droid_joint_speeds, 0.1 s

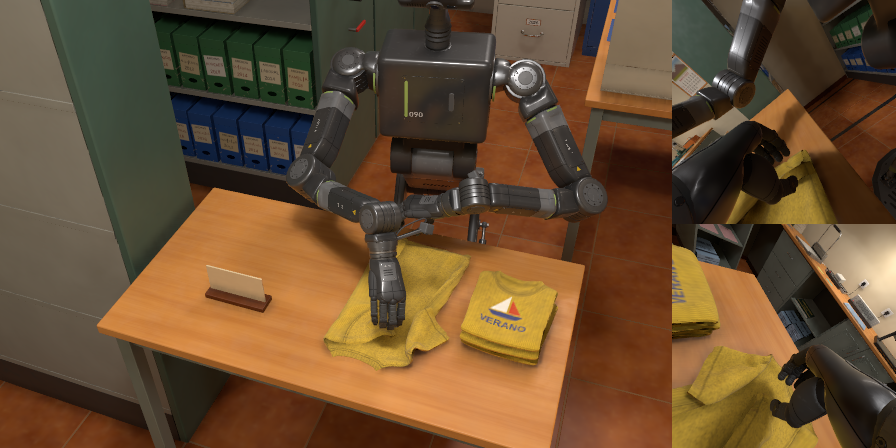R joints 65 11 -56 73 35 -73 26, 623 -18 80, 2 -6 -100, 93 37 0, 29, tips 15 25 125, 21 69 125, 4 69 125, -13 69 122, -28 72 110. L joints 42 33 -54 118 86 -64 -38, 307 -23 73, -6 -31 -95, 18 93 -32, 29, tips 15 -25 124, 21 -69 125, 4 -69 125, -12 -70 122, -28 -72 109. Torso joints 273. Base. Camera 1717 157 1260, -75 -20 -64, -22 98 -5

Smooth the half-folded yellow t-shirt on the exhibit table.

[0.10, -0.19, 0.06, -0.24, 0.32, 0.16, -0.45, 0.68, 0.000, 0.000, 0.000, 0.000, 0.000, 0.000, 0.000, 0.000, 0.000, 0.000, 0.000, 0.000, 0.000, 0.000, 0.000, 0.27, 0.30, 0.08, 0.15, 0.12, -0.37, 0.17, 0.68, 0.000, 0.000, 0.000, 0.000, 0.000, 0.000, 0.000, 0.000, 0.000, 0.000, 0.000, 0.000, 0.000, 0.000, 0.000, 0.000, 0.000, 0.000, 0.00]
